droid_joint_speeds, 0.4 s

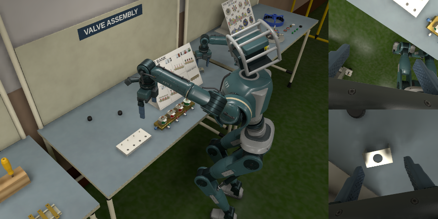R joints 73 83 -73 100 88 -91 70, 401 -465 882, 0 1 -100, -80 -60 0, 69. L joints -9 136 19 79 134 -102 6, 395 427 1188, 0 0 -100, 0 -100 0, 110. Torso joints 325. Base. Camera -59 1302 2039, 30 -69 -66, -92 -40 0

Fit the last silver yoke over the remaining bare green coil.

[-0.08, -0.10, -0.03, -0.13, -0.05, 0.11, -0.04, 0.37, 0.00, 0.00, 0.00, 0.00, 0.00, 0.00, 0.00, 0.00, 0.000, 0.000, 0.000, 0.000]
